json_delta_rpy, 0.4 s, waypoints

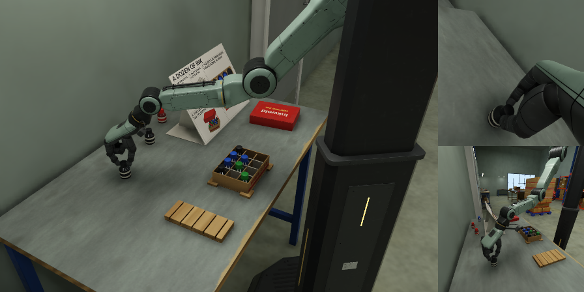R 180 707 66, 0 0 -100, 22 98 0, 8, tips 19 36 148, 21 74 150, 8 52 87, -14 48 78. Base. Camera -911 483 842, 82 -8 -56, -11 -99 -1

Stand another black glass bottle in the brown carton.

{"arm": {"position": {"x": 0.0, "y": -17.7, "z": 15.1}, "rotation": {"roll": 0.2, "pitch": 0.0, "yaw": -0.7}, "grip": 0.00, "thumb": {"thumb_x": 2.0, "thumb_y": 16.0, "thumb_z": -4.2}, "index": {"index_x": 1.8, "index_y": -15.1, "index_z": -4.2}, "middle": {"middle_x": 0.4, "middle_y": 0.0, "middle_z": -6.6}, "ring": {"ring_x": 0.0, "ring_y": 0.0, "ring_z": -4.3}}, "base": {"forward": 0.1, "left": 0.0, "turn_left": 0.0}}
